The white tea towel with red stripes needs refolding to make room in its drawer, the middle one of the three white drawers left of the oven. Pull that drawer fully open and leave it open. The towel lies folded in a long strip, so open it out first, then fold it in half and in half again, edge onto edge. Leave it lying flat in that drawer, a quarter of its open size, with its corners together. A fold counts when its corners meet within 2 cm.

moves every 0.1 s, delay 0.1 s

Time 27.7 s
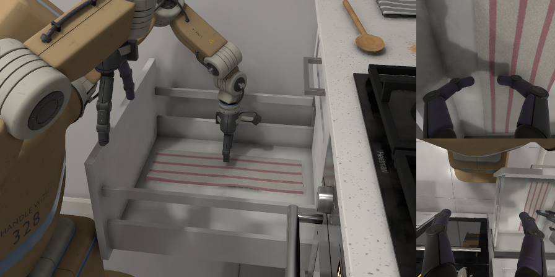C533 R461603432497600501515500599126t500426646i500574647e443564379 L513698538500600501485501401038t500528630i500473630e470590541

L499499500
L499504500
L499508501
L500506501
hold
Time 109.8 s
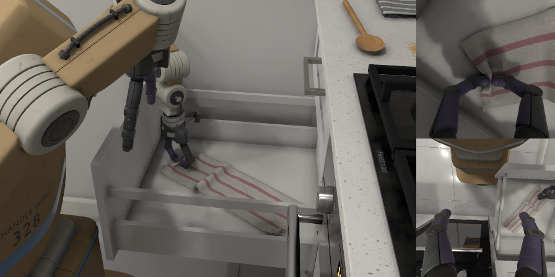C533 R471603428488599502515500599126t500426646i500574647e448568377 L478701530505600505566500425000t500516629i500500630e446603562

L504477497500499504500
L505471495500499505500
L507468494499499505500i500509495
L508467492499499505500
L513466489499498503500t500494497
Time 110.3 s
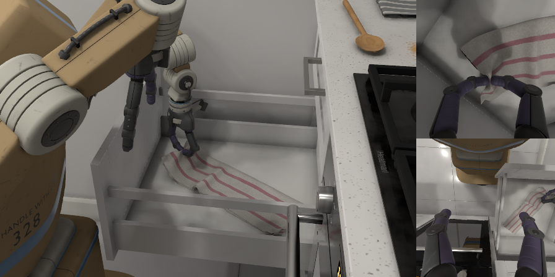C533 R471603428488599502515500599126t500426646i500574647e448568377 L481688527497600504568505426000t500516630i500499630e449593557

L516467485499497501500
L520467482498497500500
L523470480498497499500
L525474478499497498500
L527479476499497497500
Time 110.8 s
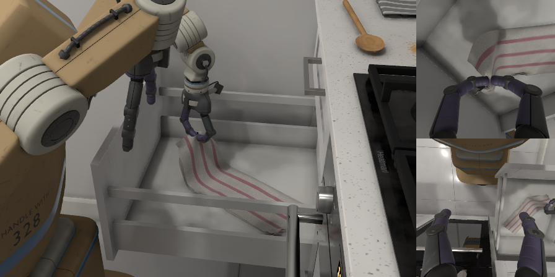C533 R471603428488599502515500599126t500426646i500574647e448568377 L492672518496600502571504430000t500516630i500500630e453580548

L529482474499497497500
L530484474499497498500e522494477
L530489474499498498500e526503479
L530494474499498499500e529508479
L531497474499498499500e529509476
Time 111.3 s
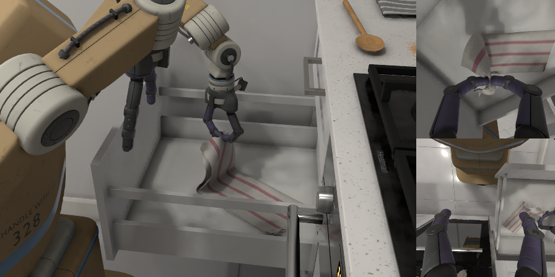C533 R471603428488599502515500599126t500426646i500574647e448568377 L508665504500600501574501433000t500516630i500500630e463575535

L531500472499498498500e528512476
L530504473498497496500e524514480
L529508474496497494500e521518487
L528512476495498492500e518519491
L527515477495498491500t500493497e516520493
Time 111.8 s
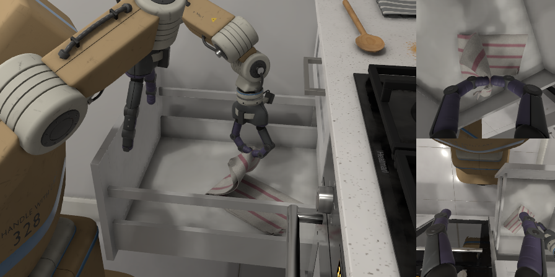C533 R471603428488599502515500599126t500426646i500574647e448568377 L525667490505600496577494437000t500516630i500500630e477581524

L526519477494498489500e513522500
L523523479493497486500
L521527481493497486500
L519530483494497486500
L516533485494498489500
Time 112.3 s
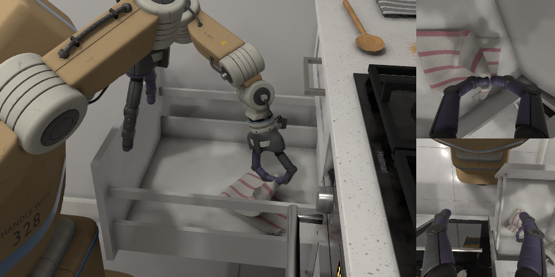C533 R471603428488599502515500599126t500426646i500574647e448567377 L539680478526596486577471442000t500516630i500500631e483592523

L513535488495498491500
L509530492496498494500
L506522495497498496500
L502510498
L500502499500500498500
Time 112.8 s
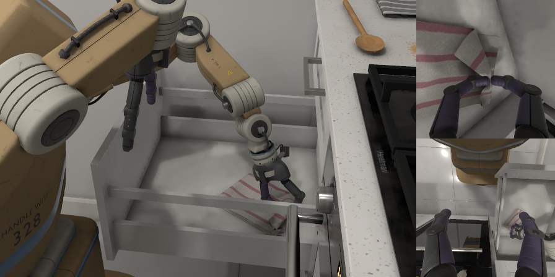C533 R471603428488599502515500599126t500426646i500574647e448568377 L546696473537591481575459448000t500516630i500500630e488603522

hold
hold
L500499499
L501499498t500495497i500504496
L502498497t500499499i500494499
L503497496t500502500i500485500
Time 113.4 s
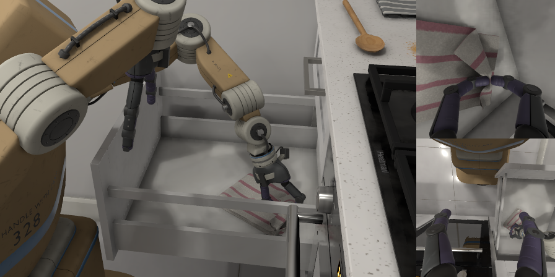C533 R471603428488599502515500599126t500426646i500574647e448568377 L546697473538591481574458448000t500516630i500500630e488604522

L503498496t500503500i500484500e502507497
L503498496i500486501e503510498
L505499495i500493501e503512497
L507498493e505517495
L508496491e505522495
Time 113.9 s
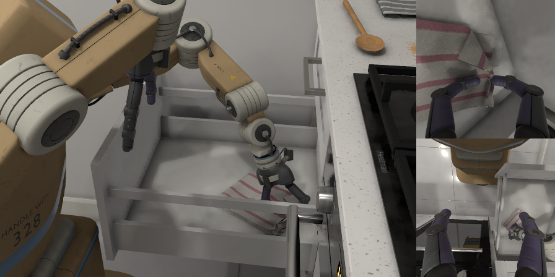C533 R471603428488599502515500599126t500426646i500574647e448568377 L549697471538591481574458448019t500518630i500483630e489607521

L507495492e504523496
L506492494e503520496
L503487497e502513497
L500481500
L496476502
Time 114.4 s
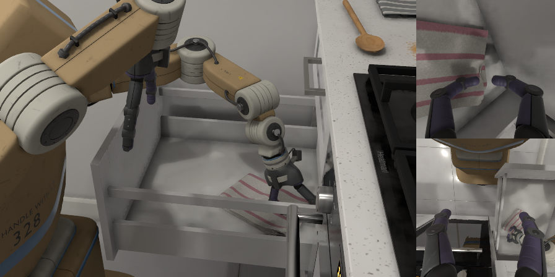C533 R471603428488599502515500599126t500426646i500574647e447567377 L552693467538591481574458448019t500518630i500482631e491617519

L491472506e494477508
L487474510e492478512
L486480511e493486512
L489488508
L494493505
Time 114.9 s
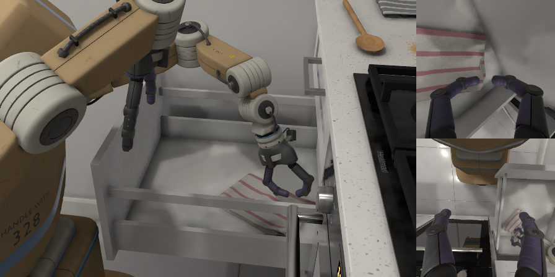C533 R471603428488599502515500599126t500426646i500574647e447567377 L548681471538590481574458448019t500518630i500482631e487608525

L497496501
hold
hold
L497499502499496501500t500506500i500495500
L494499504499492503500t500515502i500483504
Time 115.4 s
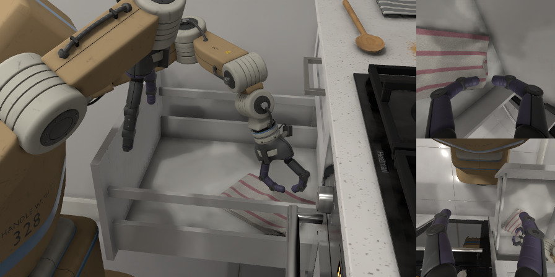C533 R471603428488599502515500599126t500426646i500574647e447567377 L546680473538591481575458448020t500518630i500482631e486607527

L492500506499487504500t500517508i500481510
L490501507499484505500t500517511i500484510e501494496
L489501508499483505500t500510509i500489508e501493496
L488501509499483506500e500494496
L489501509499483506500e501494496
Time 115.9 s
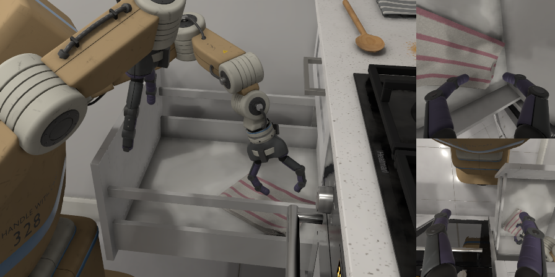C533 R471603428488599502515500599126t500426646i500574647e447568377 L542681477534593488589464471063t500540641i500460642e486605526

L489501509499482506500e501495496
L489500509499482506500e501495497
L488502509499483506500t500501500e500494498
L489501508498483505500
L489501509499483505500
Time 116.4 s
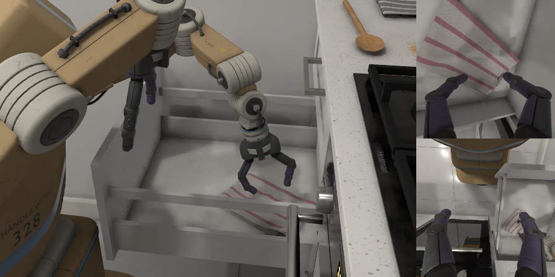C533 R471603428488599502515500599126t500426646i500574647e447567377 L536683482527596496596474503065t500541642i500459643e486601525

L489501509499483506500e500494496
L489501509499482506500e500494497
L489501509499483506500
L489501509498483506500
L489501509498483506500e499497500
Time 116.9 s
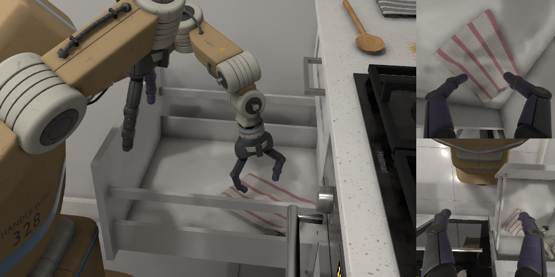C533 R471603428488599502515500599126t500426646i500574647e447567377 L530685487517599500592484535066t500541642i500459643e485599525

L489501509499483505500e500499498
L489501509499483505500e500501499
L489502509499483506500e500501501
L490502509499483506500
L490505509499484505500
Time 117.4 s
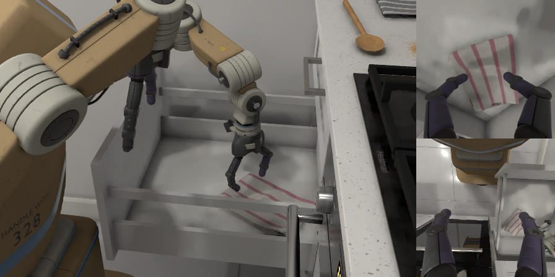C533 R471603428488599502515500599126t500426646i500574647e448568377 L524686492506600501577495563066t500541642i500459643e484598527

L491513507499487504500
L493520505499492503500
L495519503500495502500
L496513502
L495506503
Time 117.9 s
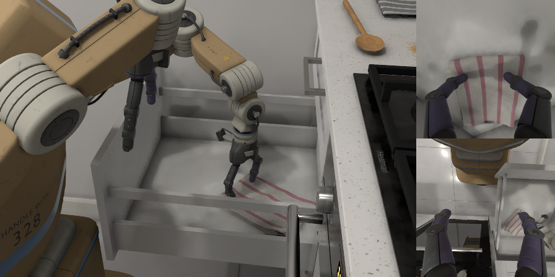C533 R471603428488599502515500599126t500426646i500574647e448568377 L521695496500600501565500576066t500541642i500459643e484603529

L494501504
L495498504
L496498503
hold
hold
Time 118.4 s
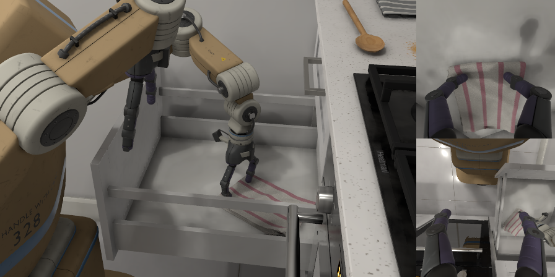C533 R471603428488599502515500599126t500426646i500574647e447567377 L519696498500600500565500576066t500541642i500459643e483604531

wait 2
L498499500
L496499502
L495499504
L495498504
L495498503
hold
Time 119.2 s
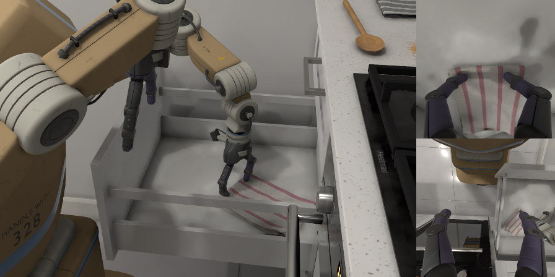C533 R471603428488599502515500599126t500426646i500574647e448568377 L517696499500600500565500576066t500541642i500459643e482604533

L498499500
hold
hold
L500493497498501499500t500498497i500505493
L502488494497502498500t500495493
L504484489495505496500
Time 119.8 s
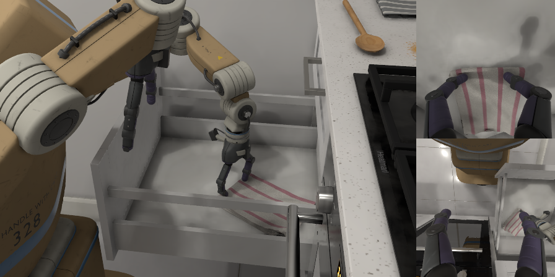C533 R471603428488599502515500599126t500426646i500574647e448568377 L517696499500600499565500576064t500541642i500460642e481604534

L507485484493507495500i500504493
L510491479491509493500t500499498i500504494
L512497476490511492500i500505495
L512500475489511492500t500501502i500505498
L513500475488511492500t500504505i500504499
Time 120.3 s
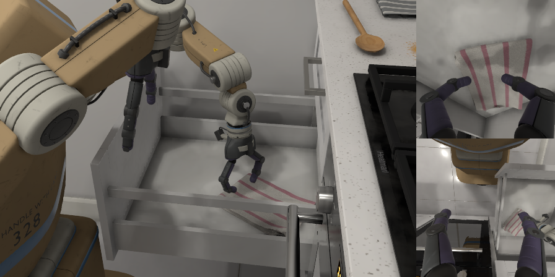C533 R471603428488599502515500599126t500426646i500574647e448568377 L521691489510598485576503565051t500536635i500468631e479603537

L513500476488511491500i500505500
L513500475488512491500i500505500
L513501475488512491500i500505500e503509501
L512502476489511492500i500505500e502509498
L511505479491508493500i500505500e505511496
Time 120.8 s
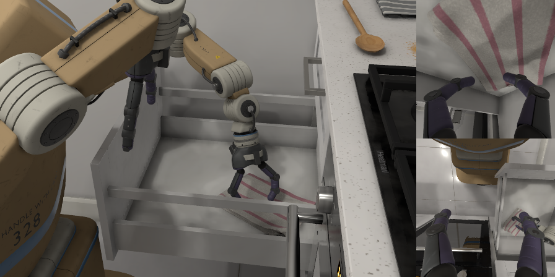C533 R471603428488599502515500599126t500426646i500574647e447567377 L529692475518590461588502547048t500540640i500475631e479607538

L509510482494505495500i500505500e508511492
L507512486497503497500i500505500e510507488
L506513489499501499500i500505500e510506486
L505510489i500505500e509507487
L505505489i500505500e507504488
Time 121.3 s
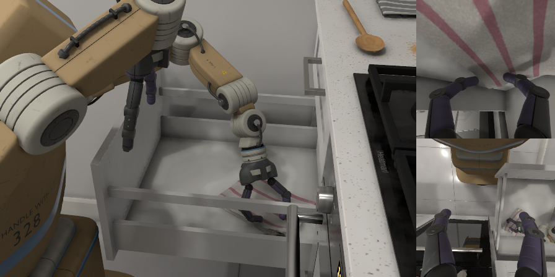C533 R471603428488599502515500599126t500426646i500574647e447567377 L535698466520585451592500538041t500540640i500482631e483611534

L505503489i500505500e508504487
L506502487i500505500
L506502487i500505500
L506502488i500505500
L505502488i500505500
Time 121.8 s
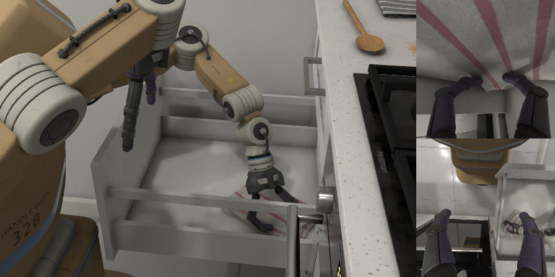C533 R471603428488599502515500599126t500426646i500574647e448568377 L538699460521585451592499538033t500538638i500489631e487612528

L505503488i500505500
L503503491i500505500
L501503495i500505500
L500503497i500505500
L499503499t500499500i500501499
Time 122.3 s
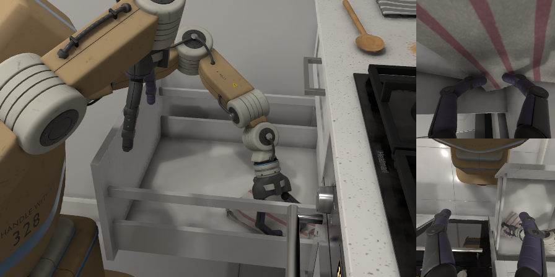C533 R471603428488599502515500599126t500426646i500574647e448568377 L541699455522585451592498538025t500538638i500495631e489612523

Lt500492494i500503497
Lt500492492i500502500
hold
hold
hold
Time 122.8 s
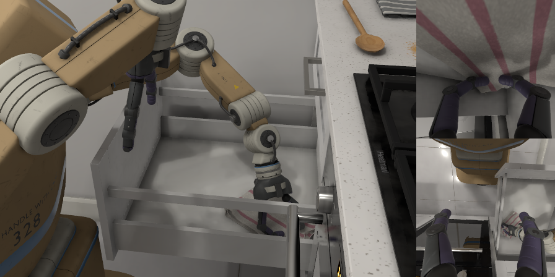C533 R471603428488599502515500599126t500426646i500574647e448568377 L542700455521585451592499538014t500530631i500499630e489613522

hold
L498496501t500493501i500492501
L498493503t500504501i500472501
L497489504t500508508i500457516
L496486506500499500500t500523515i500461514
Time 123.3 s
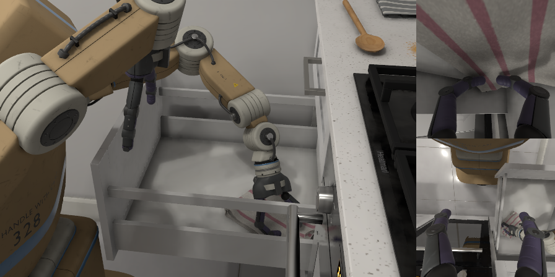C533 R471603428488599502515500599126t500426646i500574647e447567377 L541698456521585451592500538025t500528631i500486632e489612523

L495484508502497501500
L494483510504495503500i500486503
L493482512506493504500
L491483514508492505500i500496501
L490486516509491506500t500502500
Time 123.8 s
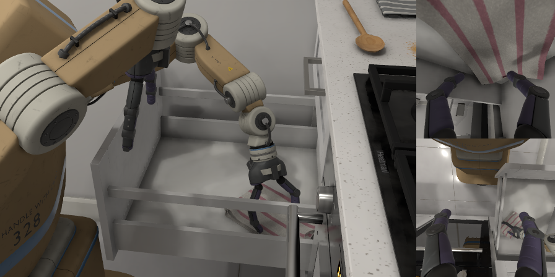C533 R471603428488599502515500599126t500426646i500574647e447567377 L538690462521589459588501547081t500549646i500451647e486605526

L490489517508490506500
L489492519509490506500
L489495520509490506500
L489497519509491506500
L489500519508491506500
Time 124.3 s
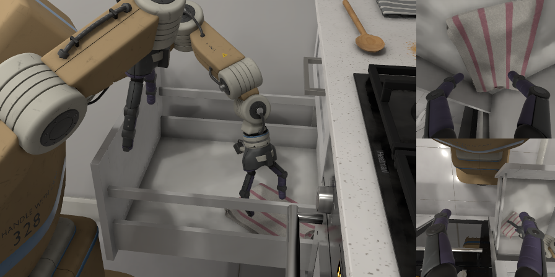C533 R471603428488599502515500599126t500426646i500574647e447567377 L533687473517596477578502562084t500551646i500450647e485598525

L490503517507491505500
L491507515507493505500e504504496
L494511510505495503500
L496514505503497502500
L497512502
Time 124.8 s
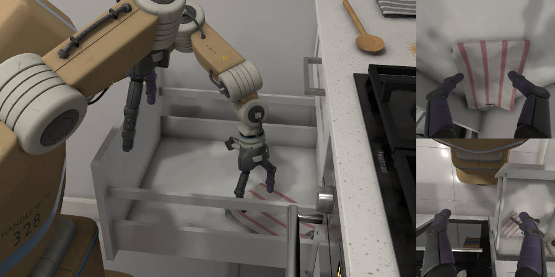C533 R471603428488599502515500599126t500426646i500574647e448568377 L528691481511599489569500572084t500551646i500450647e485598524

L498508501501499500500
L498503500
hold
L499499500
hold
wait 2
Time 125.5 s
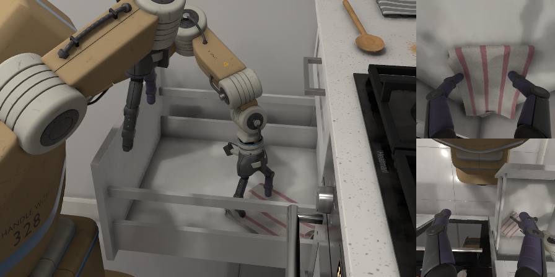C533 R471603428488599502515500599126t500426646i500574647e447567377 L528695481511599491568500573084t500551646i500450647e486600523

L499499500
L499502500
L499503500
L500502500
L500502500
L499502500
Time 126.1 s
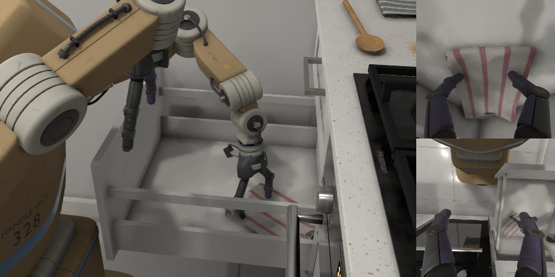C533 R471603428488599502515500599126t500426646i500574647e447567377 L528696481511599491569500573084t500551646i500450647e487601523

L499498500
hold
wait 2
Li500501500
hold
L498499500
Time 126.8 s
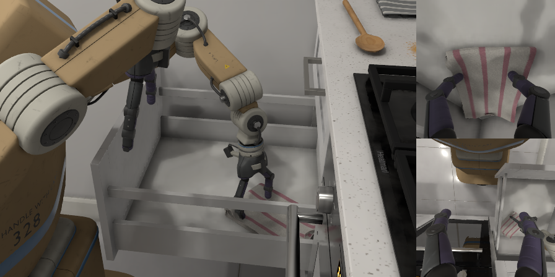C533 R471603428488599502515500599126t500426646i500574647e448568377 L528696482510599490568500573084t500551646i500449646e487601523

L495499504501500501500i500502500
L490499508
L485500513502500501500i500501501
L481501517502500502500
L480501519502499503500
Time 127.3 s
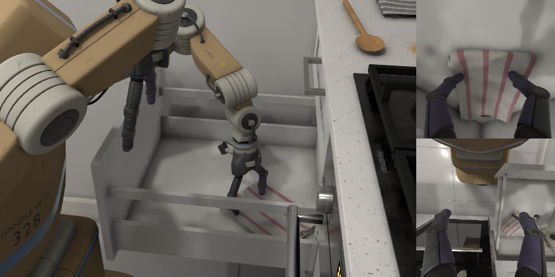C533 R471603428488599502515500599126t500426646i500574647e448567377 L523697486509599492568500573083t500551646i500450646e485600526

L479501520503499503500
L479501519503500502500
L479502520503500502500
L479502520504499502500
L479501520504499503500
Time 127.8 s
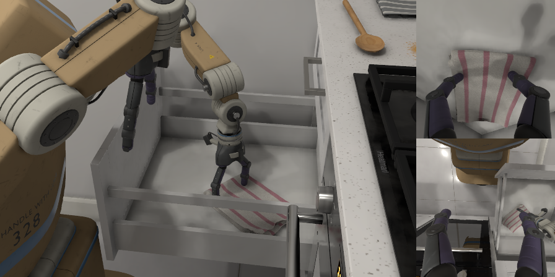C533 R471603428488599502515500599126t500426646i500574647e448568377 L513697496504600495567501574084t500551646i500450647e480599535

L478501520
L479501519503500502500
L484500515503500502500
L488500511503500501500
L493500506
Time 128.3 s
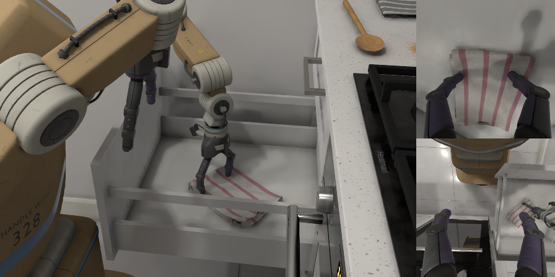C533 R471603428488599502515500599126t500426646i500574647e448568377 L503697505500600498566501575084t500551646i500450647e474599542

Li500502500
hold
hold
L499495499501498500500t500490496i500512493
L499490498501494500500t500488493i500513492
L500486495501490500500t500489492i500511491
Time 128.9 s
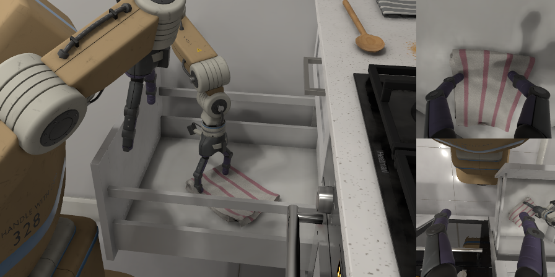C533 R471603428488599502515500599126t500426646i500574647e448568377 L502696506500600499565501576079t500549645i500453646e473599543

L500484492501486500500t500494492i500505493
L500489490501483500500t500496495i500501497
L500494489500482500500t500493500i500511498
L500497487500482500500t500501502i500500499
L500497487500482499500t500499499i500501499
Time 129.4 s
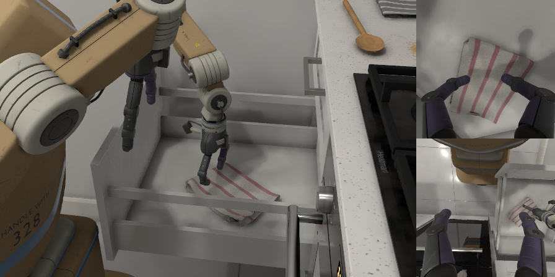C533 R471603428488599502515500599126t500426646i500574647e448567377 L502691502500600500543500590053t500535636i500465636e474595540

L500497488500483499500t500496500i500508496
L500498488500482500500t500502499i500498499
L501498488500482500500t500502498i500497500
L501498488500483500500e508504492
L500497488500483500500
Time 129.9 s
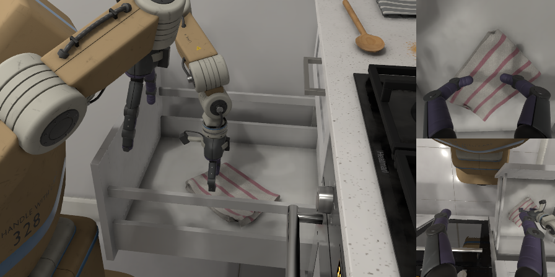C533 R471603428488599502515500599126t500426646i500574647e448568377 L503691496500600501511499599049t500535636i500469634e477595535

L500498488500482500500
L500498488500482500500
L500498487500482500500
L500497487500483500500
L500498488500483499500
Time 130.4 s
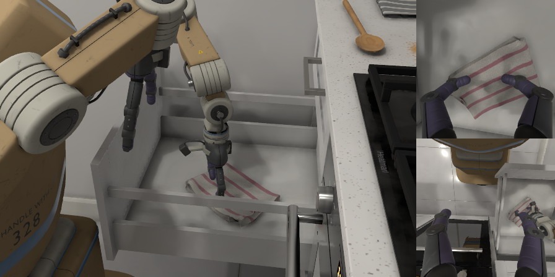C533 R471603428488599502515500599126t500426646i500574647e448567377 L504690489500600501477499597053t500536634i500466634e481595530

L500502488500482499500
L500505488500483500500
L500507490500487500500
L500506493500490500500
L499503497
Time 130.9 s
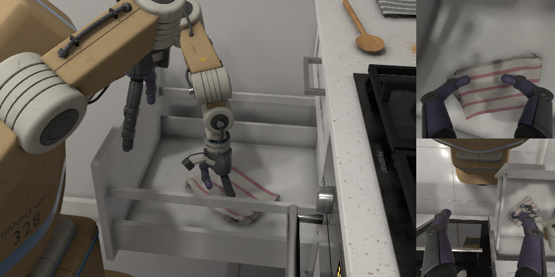C533 R471603428488599502515500599126t500426646i500574647e447567377 L504692483500600501449499586053t500536634i500466634e484596525

hold
hold
L499499501499500499500t500503506i500492509
L497500502497500498500t500506509
L497501503497500498500i500494508
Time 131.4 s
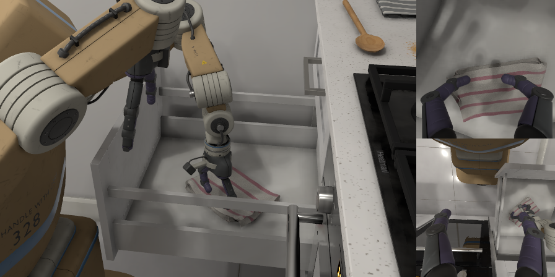C533 R471603428488599502515500599126t500426646i500574647e447567377 L504694483500600501445499584056t500536635i500464636e485597525

L497502502
L498503501
L499503500
L499503500
L499503499
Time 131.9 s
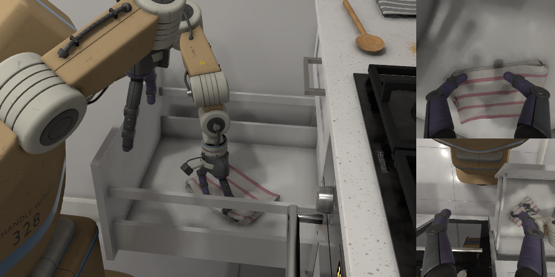C533 R471603428488599502515500599126t500426646i500574647e448567377 L503696483502600498445503584067t500542643i500458644e484599528

L499502499t500501500
L500502500
L500502500
L499498500t500501501
Lt500501501
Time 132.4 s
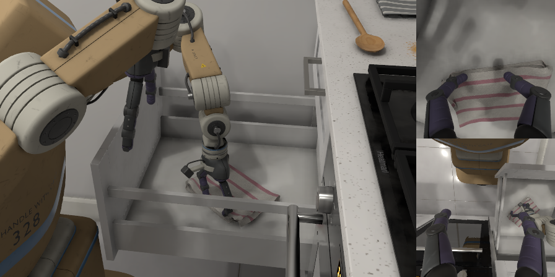C533 R471603428488599502515500599126t500426646i500574647e447567377 L503697483501600498445502584067t500542643i500458644e484599527

hold
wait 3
L499499499t500506503i500495503
L500499498t500521503i500484503
L501500497t500524502i500481502
L501501497t500525499i500482500
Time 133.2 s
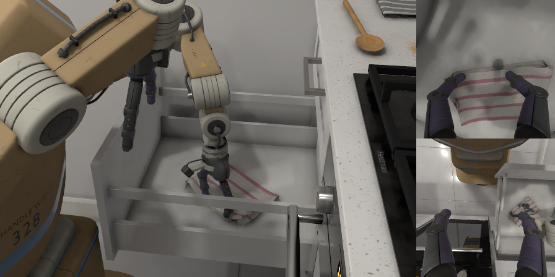C533 R471603428488599502515500599126t500426646i500574647e447567377 L504696483501600498445502584083t500550647i500450647e484599527

L500501498t500517498i500487499
L501500498t500510498i500498500
L501499497t500503499i500503500
L501499496t500494500i500501500
L501499496t500482502i500509502
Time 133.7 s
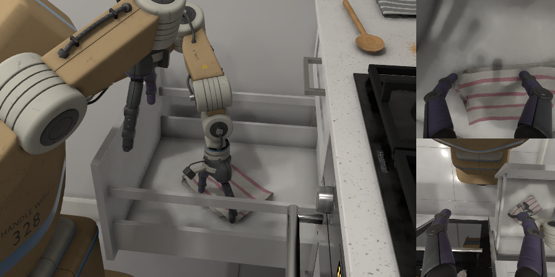C533 R471603428488599502515500599126t500426646i500574647e448567377 L504697482501600499445502584117t500572644i500439647e485599525

L501499496t500474503i500519503
L501499496t500469502i500533501
L502500496t500471500i500534498
L502501496t500480499i500521497
L501500497500500500500i500505497
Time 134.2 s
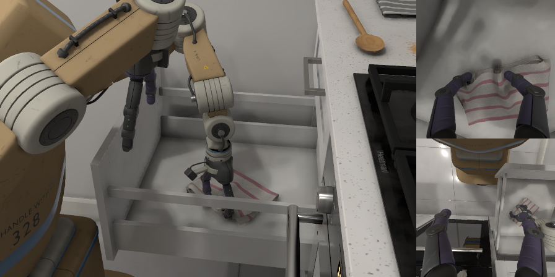C533 R471603428488599502515500599126t500426646i500574647e448567377 L505696480501600499445501584052t500539647i500470648e486599523

Lt500499499i500492499
L500499499501500500500t500502500i500488500
L499499499t500501496i500491500
L499499499501500500500t500502496i500493500
L499499500t500502496i500495500
